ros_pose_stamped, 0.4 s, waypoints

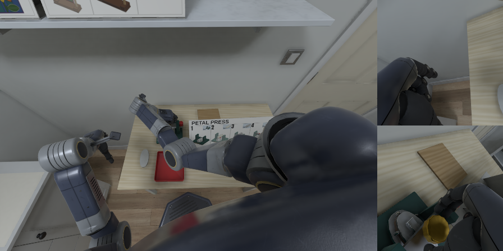R 561 -128 125, 0 0 -100, -7 -100 0, 49, tips 15 15 124, 24 78 125, 6 79 125, -10 41 66, -22 39 60. L 443 157 281, 0 0 -100, -100 0 0, 72, tips 15 12 123, 16 -106 124, 6 -43 74, -10 -40 66, -21 -39 60. Base. Head -27 57. Camera 97 -31 787, 49 -25 -84, -46 -89 0
right_pose: {position: {x: 0.5607, y: -0.1283, z: 0.1255}, orientation: {x: -0.999, y: 0.034, z: 0.001, w: 0.002}}
right_gripper: {position: 0.0489}
right_thumb: {thumb_x: 0.0151, thumb_y: 0.0147, thumb_z: 0.1241}
right_index: {index_x: 0.0240, index_y: 0.0785, index_z: 0.1252}
right_middle: {middle_x: 0.0064, middle_y: 0.0787, middle_z: 0.1249}
right_ring: {ring_x: -0.0096, ring_y: 0.0407, ring_z: 0.0656}
right_little: {little_x: -0.0217, little_y: 0.0392, little_z: 0.0597}
left_pose: {position: {x: 0.4428, y: 0.1570, z: 0.2807}, orientation: {x: 0.707, y: -0.707, z: -0.001, w: 0.001}}
left_gripper: {position: 0.0718}
left_thumb: {thumb_x: 0.0151, thumb_y: 0.0123, thumb_z: 0.1230}
left_index: {index_x: 0.0156, index_y: -0.1055, index_z: 0.1238}
left_middle: {middle_x: 0.0061, middle_y: -0.0435, middle_z: 0.0741}
left_ring: {ring_x: -0.0102, ring_y: -0.0400, ring_z: 0.0664}
left_little: {little_x: -0.0214, little_y: -0.0388, little_z: 0.0596}
base: {forward: 0.0000, left: 0.0000, turn_left: 0.000}
head: {pan: -0.473, tilt: 0.989}

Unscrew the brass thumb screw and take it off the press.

right_pose: {position: {x: 0.5597, y: -0.1289, z: 0.1264}, orientation: {x: -0.998, y: 0.066, z: 0.003, w: -0.002}}
right_gripper: {position: 0.0484}
right_thumb: {thumb_x: 0.0152, thumb_y: 0.0157, thumb_z: 0.1241}
right_index: {index_x: 0.0240, index_y: 0.0774, index_z: 0.1252}
right_middle: {middle_x: 0.0058, middle_y: 0.0791, middle_z: 0.1250}
right_ring: {ring_x: -0.0095, ring_y: 0.0407, ring_z: 0.0658}
right_little: {little_x: -0.0214, little_y: 0.0393, little_z: 0.0589}
left_pose: {position: {x: 0.4421, y: 0.1564, z: 0.2809}, orientation: {x: 0.707, y: -0.707, z: -0.001, w: 0.000}}
left_thumb: {thumb_x: 0.0150, thumb_y: 0.0120, thumb_z: 0.1231}
left_index: {index_x: 0.0157, index_y: -0.1057, index_z: 0.1242}
left_middle: {middle_x: 0.0061, middle_y: -0.0435, middle_z: 0.0740}
left_ring: {ring_x: -0.0102, ring_y: -0.0402, ring_z: 0.0662}
left_little: {little_x: -0.0212, little_y: -0.0388, little_z: 0.0595}
base: {forward: -0.0001, left: 0.0000, turn_left: 0.000}
